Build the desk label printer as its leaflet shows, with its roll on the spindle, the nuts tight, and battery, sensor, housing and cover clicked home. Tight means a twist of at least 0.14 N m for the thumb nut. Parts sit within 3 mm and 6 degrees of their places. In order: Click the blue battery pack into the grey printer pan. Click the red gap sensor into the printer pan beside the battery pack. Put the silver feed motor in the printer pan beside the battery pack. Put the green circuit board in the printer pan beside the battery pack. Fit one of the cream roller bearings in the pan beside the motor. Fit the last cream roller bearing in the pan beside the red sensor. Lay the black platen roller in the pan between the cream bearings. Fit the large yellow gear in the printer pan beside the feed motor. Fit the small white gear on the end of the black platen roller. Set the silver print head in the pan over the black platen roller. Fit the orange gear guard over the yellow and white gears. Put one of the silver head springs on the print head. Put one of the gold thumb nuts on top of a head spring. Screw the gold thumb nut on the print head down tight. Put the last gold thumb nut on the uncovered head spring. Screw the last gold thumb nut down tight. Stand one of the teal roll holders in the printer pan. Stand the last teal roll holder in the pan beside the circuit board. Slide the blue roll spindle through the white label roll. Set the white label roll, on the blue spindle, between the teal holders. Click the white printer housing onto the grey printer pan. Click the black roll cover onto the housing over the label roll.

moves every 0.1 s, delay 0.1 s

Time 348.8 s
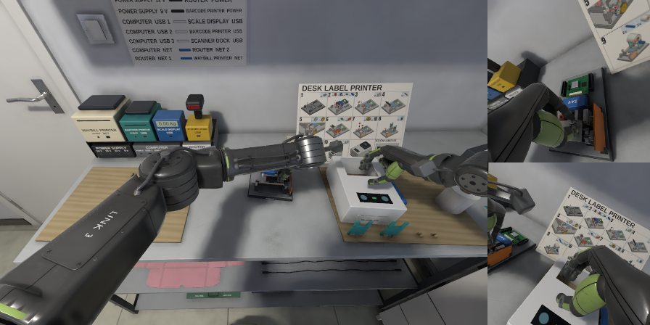C544 R588601346473593524492473596029t515525625i523569625m506569625r490540566l478539559e634554242 L532621362498600504533505406000t516464624i517445625m507455563r489457556l478458551e468566309 E500544

Lt500498500i500501500
Lt500502500i500498500
Lt500504500i500497500
Lt500505500i499496500
hold
Lt500503500
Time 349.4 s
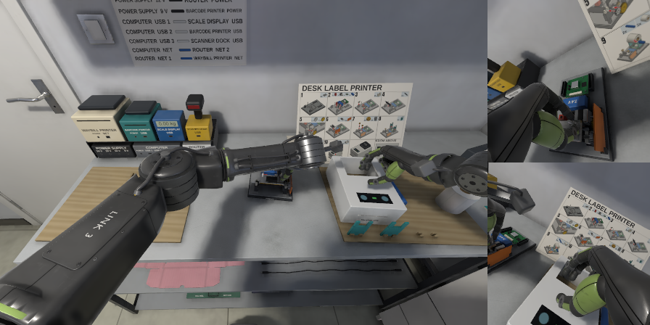C544 R588601346473593524492473596029t515525625i523569625m506569625r490540566l478539559e634554242 L532621362498600504533505406004t515467624i516441625m507455563r489457556l478458551e468566309 E500544

Lt500503500
R499499499
hold
hold
L499497499
L499494499
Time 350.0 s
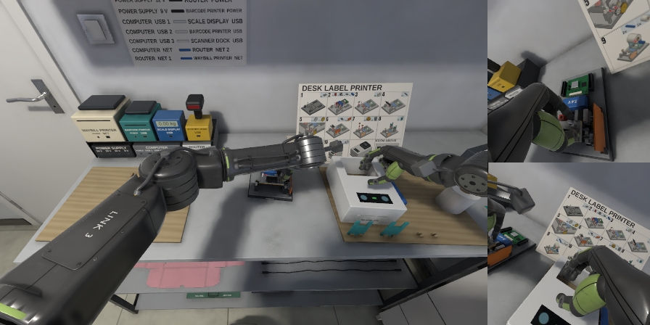C544 R588601347473593524492473596029t515525625i523569625m506569625r490540566l478539559e634554242 L532621362498600504533504406008t515470624i516439626m507455563r489457556l478458551e468566309 E500544

L499489499t500499500i500498499m500500502r500501502l500500501
L498484499i500498500m500503504r500502506l500500503
L496477498501501500500m500501507r500501504l500501504
L492472497501502499500t500506500i500493500m500500504r501503504l501502506
L484469495502503498500i499494500m500500503r500501505l501502504
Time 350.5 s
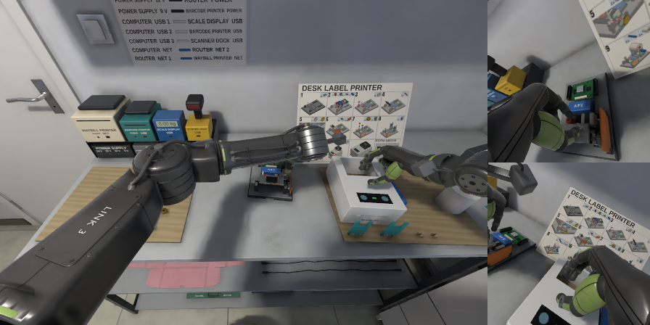C544 R588601346473593523492473596029t515525625i523569625m506569625r490540566l478539559e634554242 L531614362498600505532505406007t515470624i516437625m507458567r490459560l478459554e467563310 E500544

L476469493503505498500m500500502e467484508
L467471492504507497500r500499503l500500502
L460475490504508497500i500499500m500500502
L454481488504508496500m500500502r500500501l501500501
L451487487505509496500m499500502r500500501
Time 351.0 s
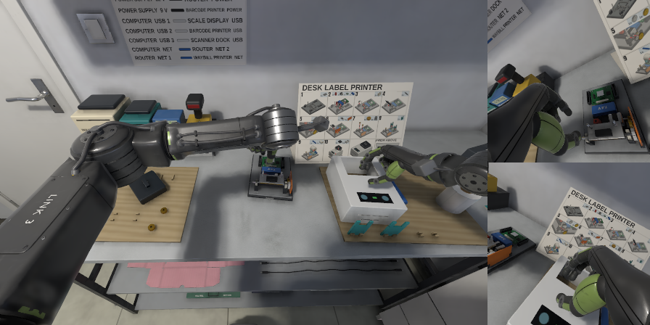C544 R588600346473593524492473596029t515525625i523569625m506569625r490540566l478539559e634554242 L515597358504599512521511403016t515476624i515431625m507457571r490460565l478460559e445556314 E500544

L450492487505509497500m499500502e436501487
L449497487504508497500e437501481
L448501487503508496500m500499502e437505474
L448505487503509496500e439508467
L449506488504509496500e440506460
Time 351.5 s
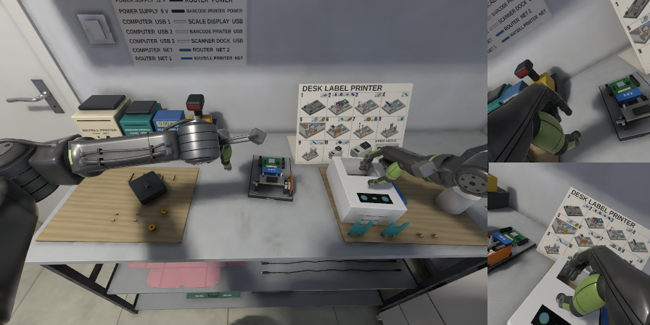C544 R588601346473593523492473596029t515525625i523569625m506569625r490540566l478539559e635554242 L488596352514597518506518402017t515476624i515430625m506457574r490460566l479460559e410558305 E500544

L452509488504509495500
L459511489503509496500
L467510492503508496500
L477508495502505497500
L486506497501503498500
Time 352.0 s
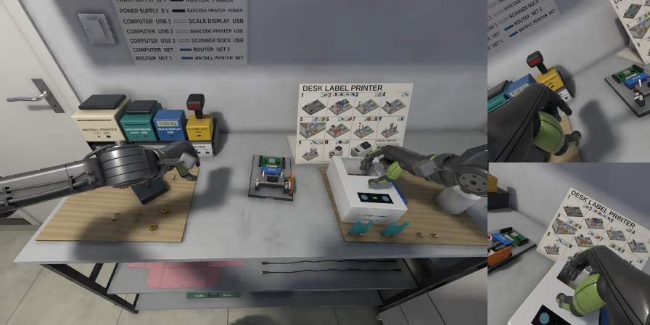C544 R589601347473593524492473596029t515525625i523569625m506569625r490540566l478539559e635554242 L468601347524595521493524403017t515476624i515430625m506456574r490460566l479460559e383561282 E500544

L494503498501502499500
hold
hold
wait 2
E503500
E520501
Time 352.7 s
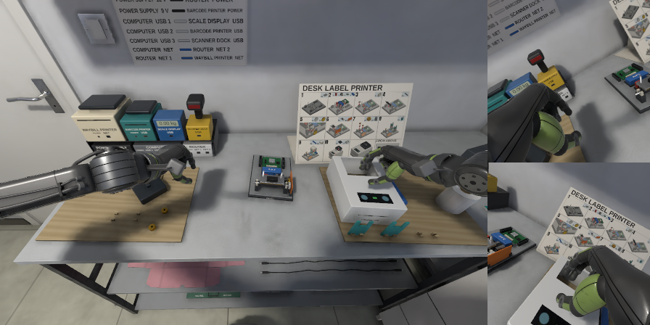C544 R589601347473593524492473596029t515525625i523569625m506569625r490540566l478539559e635554242 L464602346527594522490525404017t515476624i515430625m506456574r490460566l479460559e380562278 E500544

E548504
E582507
E611509
E633510
E643511
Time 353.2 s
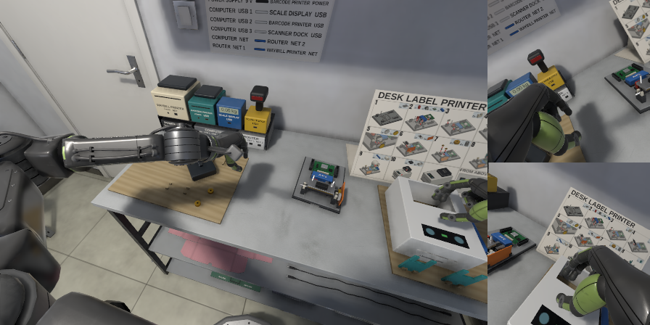C545 R625600307483593532527473593029t515525625i523569625m506569625r490540566l478539559e630553193 L509602352533594511456525414017t515476624i515430625m506456574r490460566l479460559e406562319 E521545

E641511
E627510
E602508
E569506
hold
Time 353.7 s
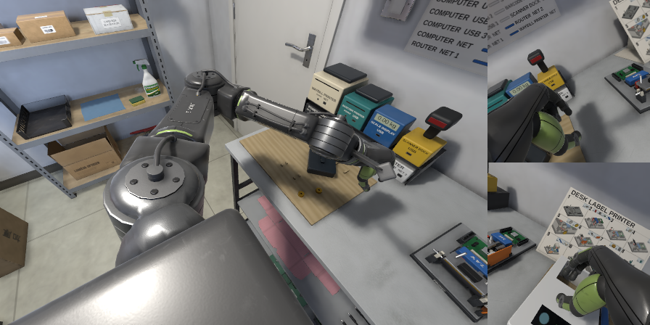C548 R646599211507593535580473554029t515525625i523569625m506569625r490540566l478539559e577552120 L585601320532594487411525462017t515476624i515430625m506456574r490460566l479460559e484561360 E561548

hold
hold
hold
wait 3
B500501500
B499506500
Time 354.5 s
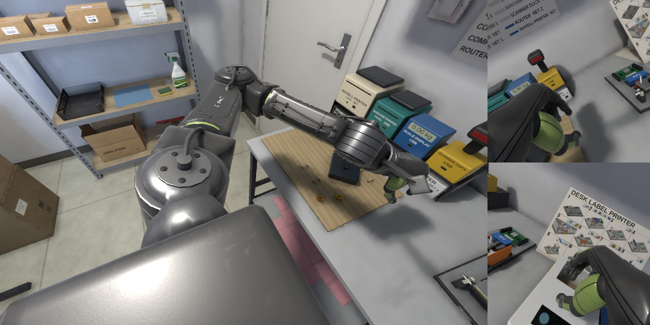C549 R644599199510593535584473547029t515525625i523569625m506569625r490540566l478539559e567552114 L593601312531594485408525469017t515476624i515430625m506456574r490460566l479460559e495560361 E566549

B499512500
B499518499
B498525499
B497531500
L498499501 B496536500
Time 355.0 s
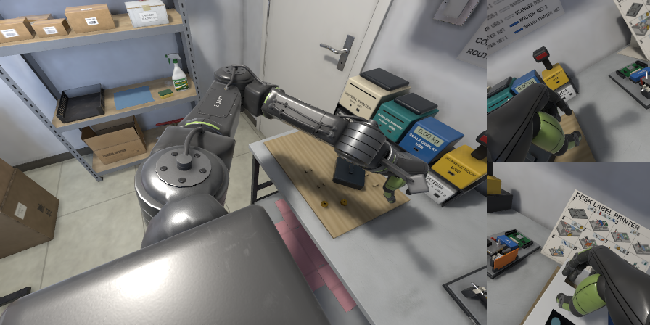C549 R643599200510593535584473547029t515525625i523569625m506569625r490540566l478539559e567552115 L592601313531594485408525469017t515476624i515430625m506456574r490460566l479460559e494560362 E566549

B496541499
B496546499
B496551499
B495555499
B495558499
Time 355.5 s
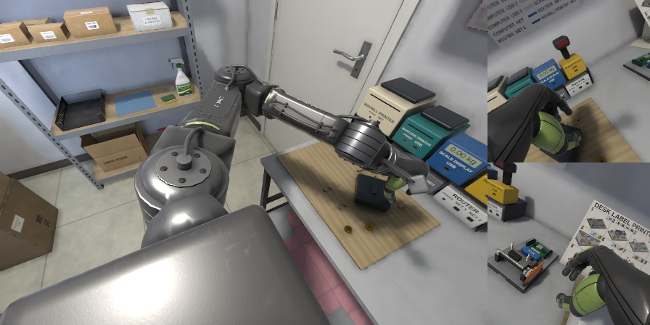C549 R644599199510593535584473547029t515525625i523569625m506569625r490540566l478539559e567552115 L592601313531594485408525469017t515476624i515430625m506456574r490460566l479460559e495560362 E566549

B494561499
B494564498
B494567498
B494568499
B494569499
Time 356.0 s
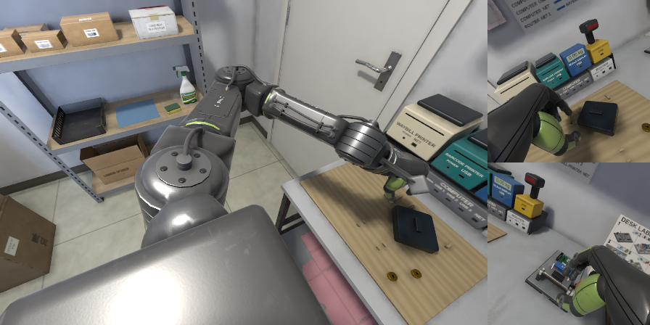C549 R644599199510593535584473547029t515525625i523569625m506569625r490540566l478539559e565552118 L593600312531594485408525469017t515476624i515430625m506456574r490460566l479460559e493560365 E566549

B494569499
B494569499
B494568499
B494567498
B494565498
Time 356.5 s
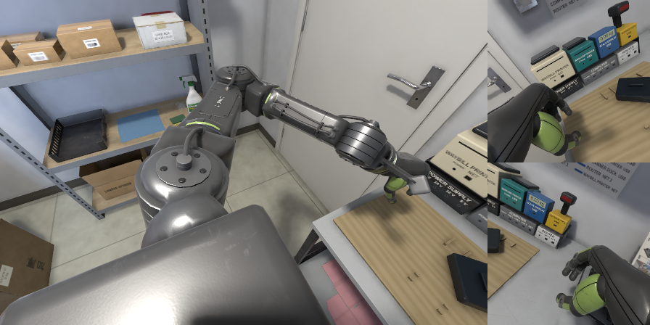C549 R644599199510593535584473547029t515525625i523569625m506569625r490540566l478539559e566552117 L593601312531594485408525469017t515476624i515430625m506456574r490460566l479460559e494560364 E566549

B494563499
B494560499
B495556499
B496552499
B496548499
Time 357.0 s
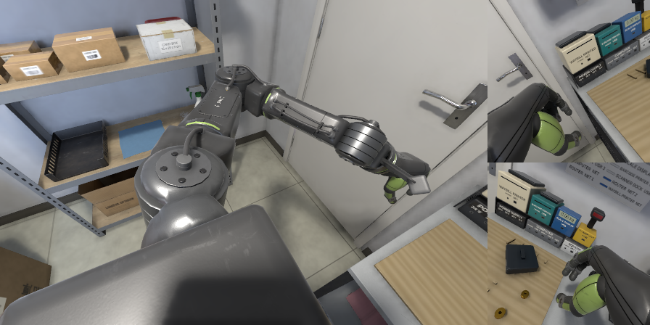C549 R644599199510593534584473547029t515525625i523569625m506569625r490540566l478539559e568552114 L593601312531594484408525469017t515476624i515430625m506456574r490460566l479460559e496560360 E566549

B496543499
B496537499
B497532499
B498527500
B498521500
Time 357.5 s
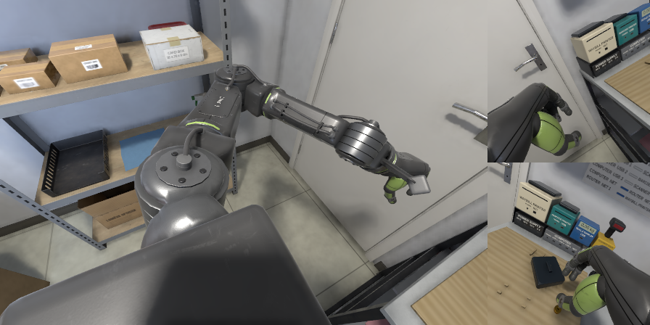C549 R644599199510593534584473547029t515525625i523569625m506569625r490540566l478539559e567552115 L593601312531594484408525469017t515476624i515430625m506456574r490460566l479460559e495560362 E566549

B498514500
B499508500
hold
hold
hold
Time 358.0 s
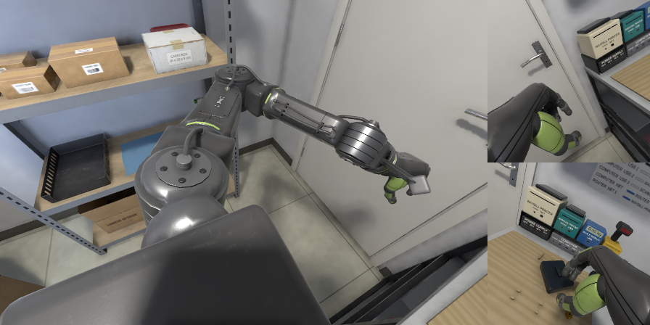C549 R644599199510593534584473547029t515525625i523569625m506569625r490540566l478539559e568552113 L593601312531594484408525469017t515476624i515430625m506456574r490460566l479460559e496560360 E566549

hold
hold
hold
E488503
E464511
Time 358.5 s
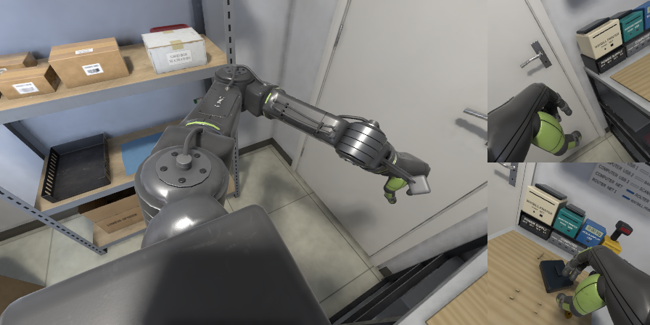C549 R644599199510593535584473547029t515525625i523569625m506569625r490540566l478539559e567552114 L593601312531594485408525469017t515476624i515430625m506456574r490460566l479460559e495560361 E566549

E431521
E400530
E375538
E360542
E357544
